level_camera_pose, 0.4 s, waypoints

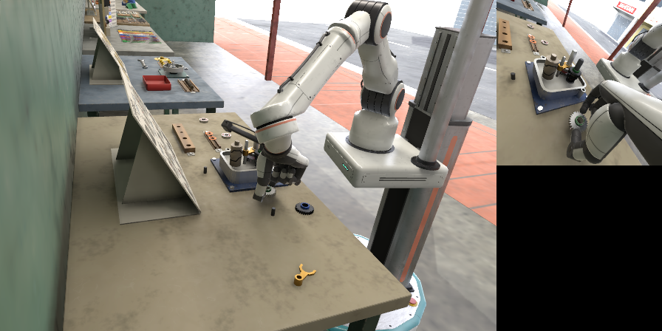R 98 509 858, -9 99 6, 46 -1 89, 26, tips 24 34 155, 24 99 156, 9 64 89, -14 60 80, -31 59 73. Base. Camera 534, 4 45 89, 100 -9 0
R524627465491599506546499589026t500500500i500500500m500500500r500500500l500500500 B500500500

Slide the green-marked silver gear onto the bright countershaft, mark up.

R523611471489599504522499598011t501517493i503483492l501500500
